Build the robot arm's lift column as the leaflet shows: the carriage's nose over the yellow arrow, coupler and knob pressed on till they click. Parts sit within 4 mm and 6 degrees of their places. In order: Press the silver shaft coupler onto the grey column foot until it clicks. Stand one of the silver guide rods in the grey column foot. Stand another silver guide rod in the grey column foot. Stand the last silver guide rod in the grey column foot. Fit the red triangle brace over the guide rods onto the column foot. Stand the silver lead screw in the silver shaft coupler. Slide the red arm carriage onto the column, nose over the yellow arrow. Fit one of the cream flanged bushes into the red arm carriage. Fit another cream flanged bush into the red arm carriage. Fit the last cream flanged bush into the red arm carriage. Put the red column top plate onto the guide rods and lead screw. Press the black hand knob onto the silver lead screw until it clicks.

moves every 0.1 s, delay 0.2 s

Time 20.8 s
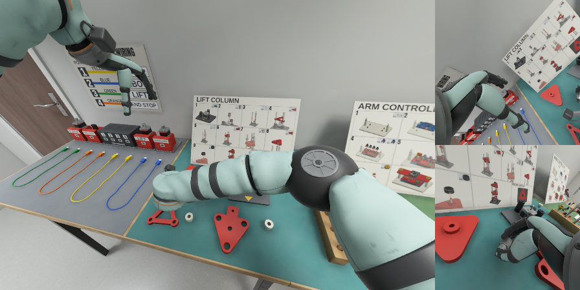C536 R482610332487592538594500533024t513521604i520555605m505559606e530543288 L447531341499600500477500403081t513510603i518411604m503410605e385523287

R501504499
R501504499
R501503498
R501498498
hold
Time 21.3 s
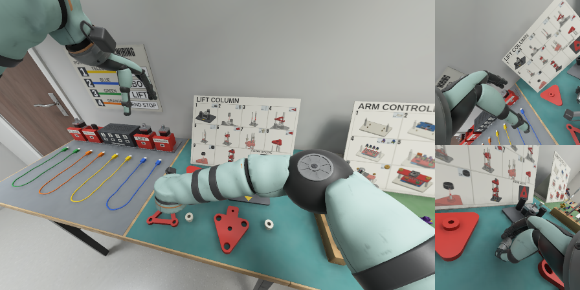C536 R482612332487592538594500533024t513520604i520555605m505559605e530545288 L447531341499600500477500403081t513510603i518411604m503410605e385523287

hold
hold
R501498499
hold
Rt500506499i501500500m500494498
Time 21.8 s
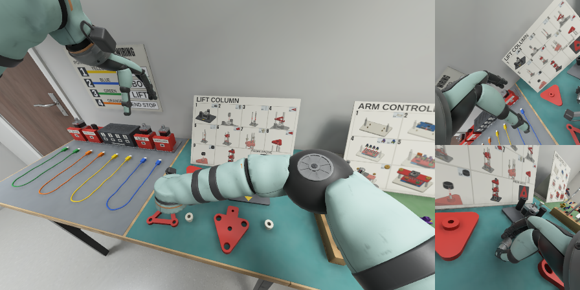C536 R482612332487592538594500533024t513520604i520555605m505559606e530544288 L447531341499600500477500403081t513510603i518411604m503410605e385523287

Rt500502500i501500500m500498499
Rt500499500i500501500m500501500
Rt500499500m500501500
Rt500498500i499502500m500502500
Rt500497500i499503500m500503500
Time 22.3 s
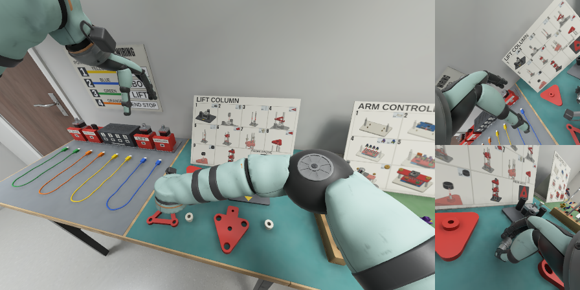C536 R482612332487592538594500533026t513519604i520556605m505560606e530544288 L447531341499600500477500403081t513510603i518411604m503410605e385523287

Rt500494500i500508500m500506500
Rt500490500i500515500m500511500
Ri500511500m500508500
hold
hold
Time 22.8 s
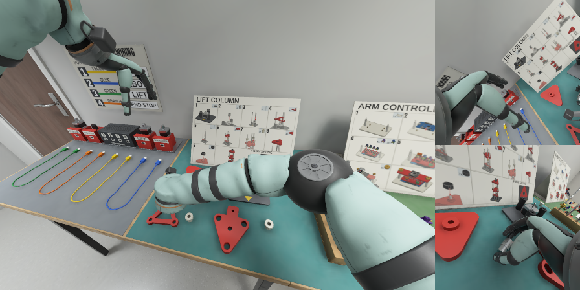C536 R482612332487592538594500533047t513510604i520569605m505570606e530544288 L447531341499600500477500403081t513510603i518411604m503410605e385523287

Rm500500499
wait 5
Li501500500m501500500
Li502500500
Lm502500500
hold
hold
hold
hold
R501489498 Lt500498501i500505501m500503500
R502478498 Lt500492501i500511501m500508500
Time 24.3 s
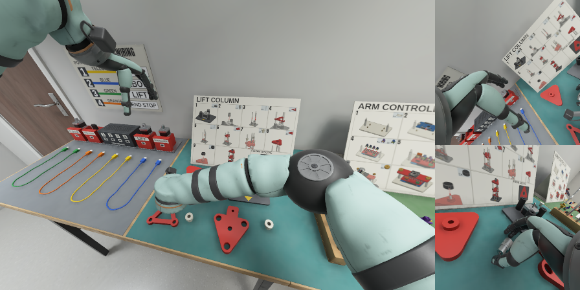C536 R482612332487592538594500533050t513508604i520571605m505571605e530544288 L447531341499600500477500403081t513510603i520411604m506410605e385523287

R510469498 Lt500488501i500514501m500512500
R519464497500498500500 Lt500489501i500512500m500512500
R532467495500496500500 Lt500491500i500511500m500512500
R542472493500495500500 Lt500495499i500511500m500512500
R546475493499495500500e550481498 Lt500497498i500504500m500511500
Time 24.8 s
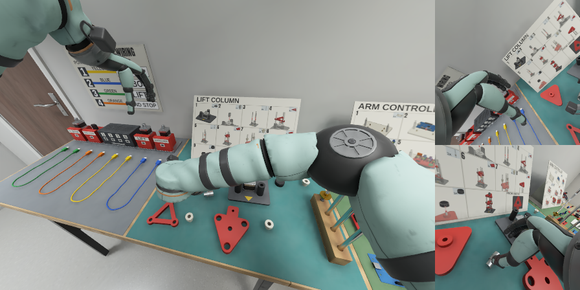C536 R491597331485591538593500536050t513508604i520571605m505571605e541531288 L447531341499600500477500403057t513497606i520429606m505426605e385523287

R547476493499496500500 L502500498t500492499i500504500m500505500
R547476494500496500500 L507507498500499503500t500498500i500501500m500501500
R546475494500495499500 L513515497500497506500t500492500i500507499m500504499
R547475493499495499500 L521526495501495510500t500498500i500502500m500502500
R547476493499495500500 L528535494501494513500t500495500
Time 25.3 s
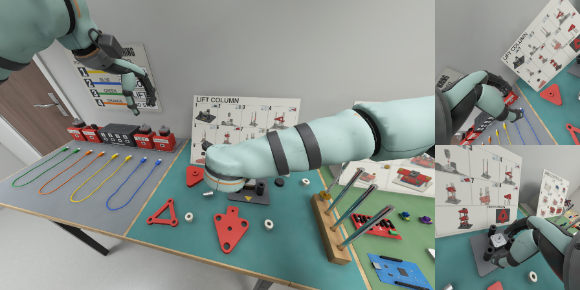C536 R515584328481591536589500545050t513508604i520571605m505571605e569519283 L450535341495600500479499402042t513490605i520437605m505435605e386523289

R547476493499495500500 L532541494500494515500t500493500i500502500m500503500
R547475493500495499500e546495470 L533543494500494516500t501482497i499508498m500509498
R546475494500495499500 L532543494501493515500t500497500i500500499m500501500
R545476494500495500500 L531542494501493515500t500504500i501496500m500496500
R545475494500495500500 L531542493501494515500
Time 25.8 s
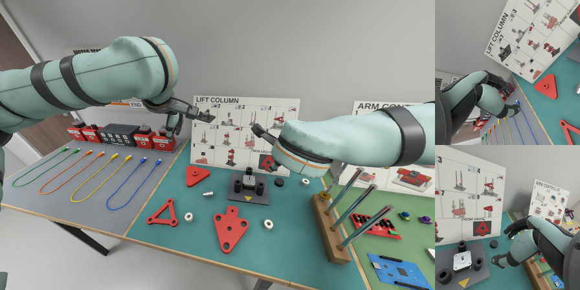C536 R541571325478592534584501554050t513508604i520571605m505571605e595514266 L465558338467595499492496400021t513476603i519443604m505442604e404522302

R545475494499496500500 L532543493501494515500
R545475493500496500500 L532543494501493515500e564505516
R545475494500495499500 L531542494501493515500e566513512
R544476494500495499500 L530540494501494514500e568512505
R543477494500495500500 L527538494500495512500e562513498
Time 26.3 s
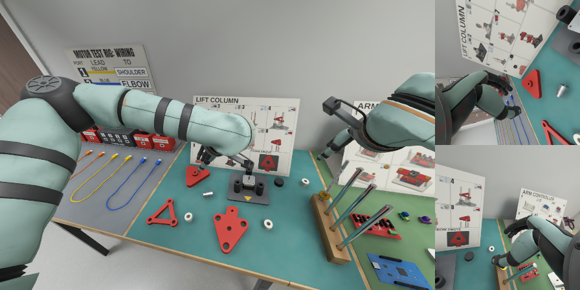C536 R566557322475592531579501562050t513508604i520571605m505571605e612516243 L481582335441580494507498400035t513484604i520437605m505437605e438522312

R541477494500496500500 L518532495500496509500
R537478495500496500500 L508526496501498505500
R529481495500496500500 L499519497500499502500
R522485496500497499500 L495511499
R515490497 L496504499
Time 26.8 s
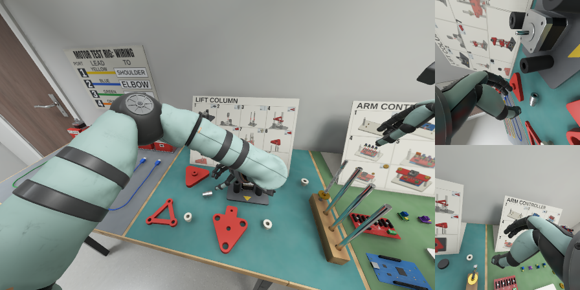C536 R587546319471591528573502569050t513508604i520571605m505571605e618520226 L489599333429569490514500401035t513484604i520437605m505437605e459529311

R509494498
R504496499
hold
hold
hold
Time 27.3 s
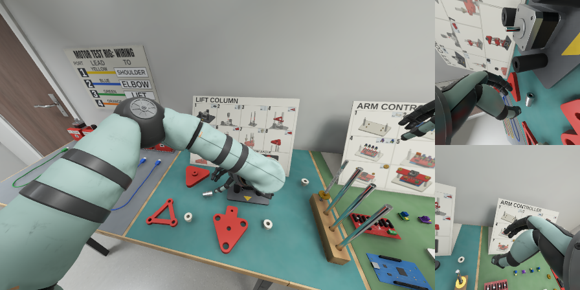C536 R593544319471592528572501569050t513508604i520571605m505571605e619520224 L489600333429570490514500401035t513484604i520437605m505437605e459530311

hold
hold
R497498499 L498498499
R496498499
L498498499
hold
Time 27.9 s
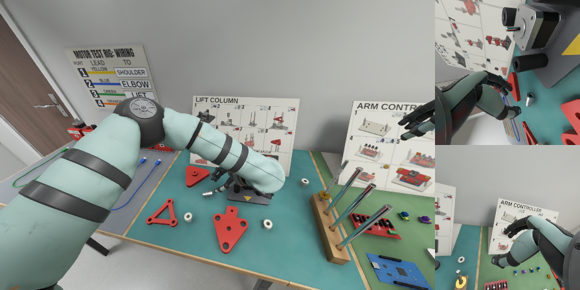C536 R592544319472592528572501569050t513508604i520571605m505571605e619520224 L489600333429570490514500401035t513484604i520437605m505437605e459530311

hold
L495507499
L491516500501499500500
L489521500e495518506
L488522499e492521507
